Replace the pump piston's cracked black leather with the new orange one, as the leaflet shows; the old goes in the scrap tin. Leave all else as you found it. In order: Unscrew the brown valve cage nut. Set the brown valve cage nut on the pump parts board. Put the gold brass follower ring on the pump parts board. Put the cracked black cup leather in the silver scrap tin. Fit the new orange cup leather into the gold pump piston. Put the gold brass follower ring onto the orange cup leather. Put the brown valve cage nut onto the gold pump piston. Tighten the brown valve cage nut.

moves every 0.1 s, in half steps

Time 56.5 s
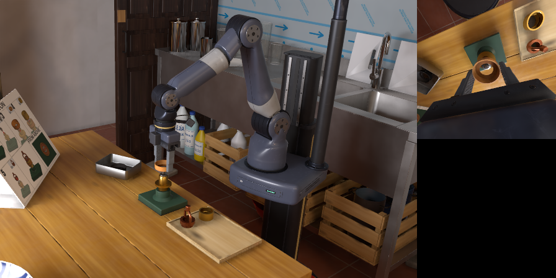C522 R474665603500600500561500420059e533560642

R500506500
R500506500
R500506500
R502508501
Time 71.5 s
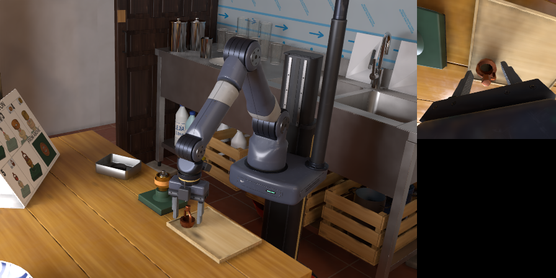C522 R496692568500600501595500467066e531573615

R499512502
hold
hold
R502498501500500500469
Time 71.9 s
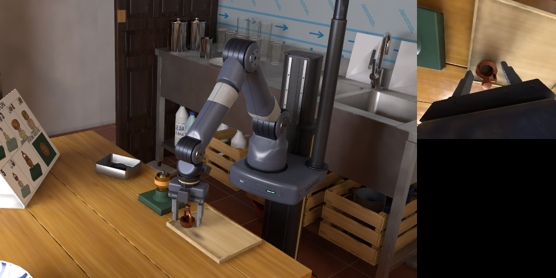C522 R496693568500600500595500467066e531574615

hold
hold
hold
hold
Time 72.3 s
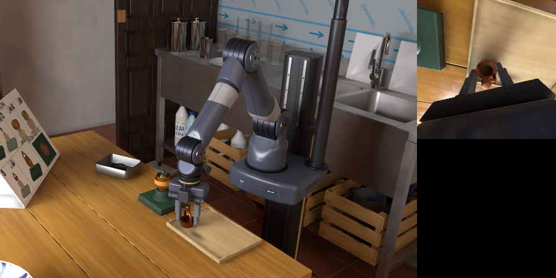C522 R496693568500600501595500468045e531574615

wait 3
R498476504497492501500
R496452507497482501500
R489432522500474500500
R480424537500468500500
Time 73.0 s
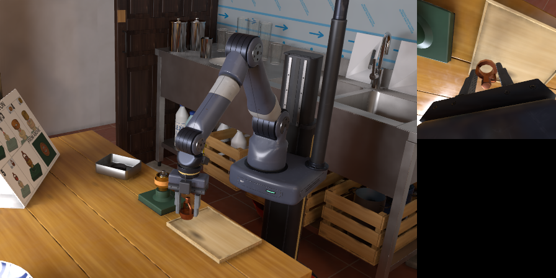C522 R495684570500600500598500479045e533569620

R470424552500464500500
R463432562500464500500
R457442568500464500500
R456448572502464501500
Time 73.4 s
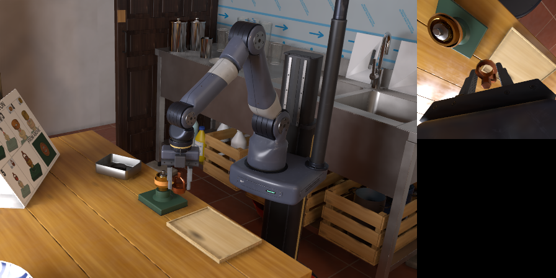C522 R488671580500600499600500502045e535562632

R456454576502464501500
R456458574500464500500
R461470565500464500500
R465482556502464501500
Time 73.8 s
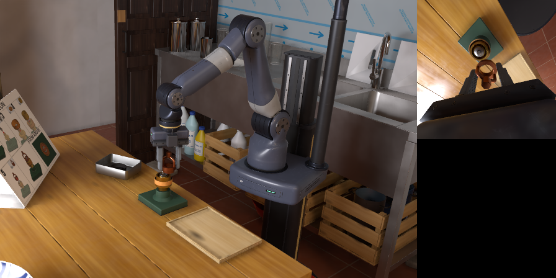C522 R478661597500600499595500532045e536559641

R476502539502464501500
R486514524500466500500
R495512511500480500500
hold
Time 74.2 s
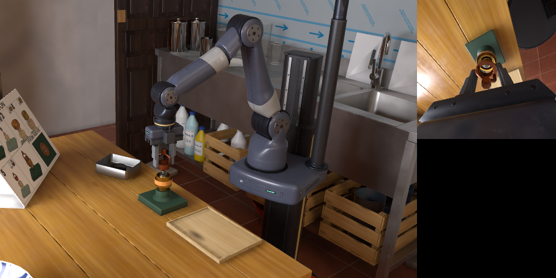C522 R474663603501600500585500552045e534559642

hold
R502500501
R502502501
R502504501
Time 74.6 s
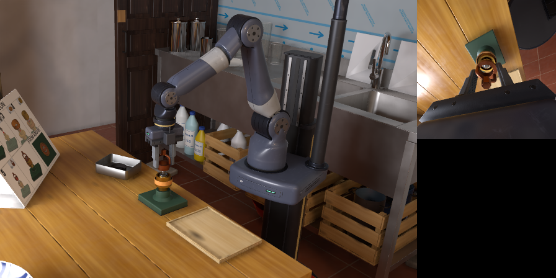C522 R474663603500600500585500553045e534559642

R500504500
R500506500
R502506501
R502508501
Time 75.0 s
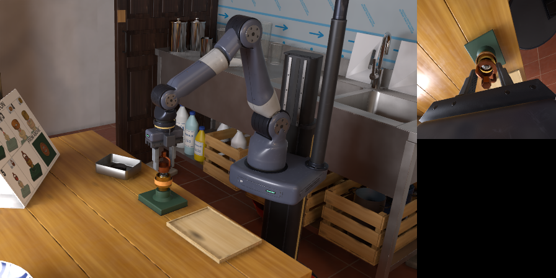C522 R474665603500600500585500553045e533560642

R500508500
R500510500
R501510503
R501508503
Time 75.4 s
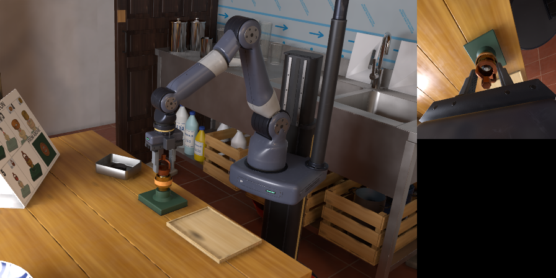C522 R474668603500600500585500553045e532560641

R502508501
R502510501
R502510501
R499508502
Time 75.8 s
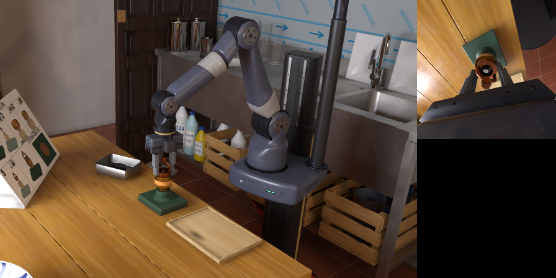C522 R474670603500600500585500553045e531561640

R499508502
R500498500
hold
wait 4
R499500502500514500500
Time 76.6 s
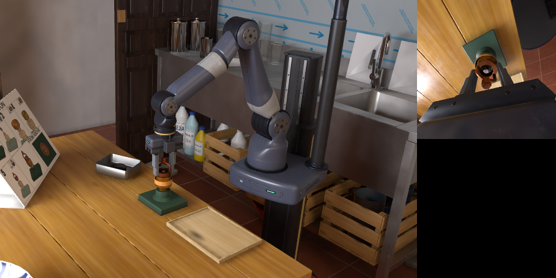C522 R474670603500600500585500553045e531561640

R499502502500534500500
R499502502500564500500
R499502502500592500500
R499502502500604500500
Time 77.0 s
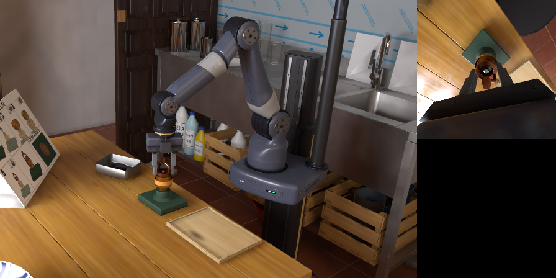C522 R474670603500600500599500511045e531561640

R501502503500606500500
R501502503500606500500
R502502501500606500500
R502502501500604500500
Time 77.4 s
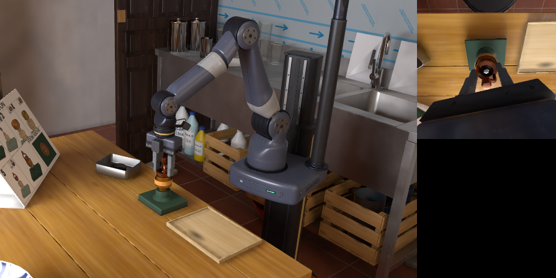C522 R474670603500600500578500437045e531561640

R502502501500604500500
R502502501501606498500
R502502501501606498500
R502502501500606500500
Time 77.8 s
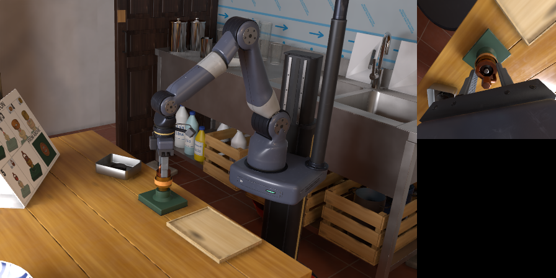C522 R474670603500600500521500402045e531561640

R502502501500608500500
R503502499501606498500
R503502499501604498500
R503502499500606500500
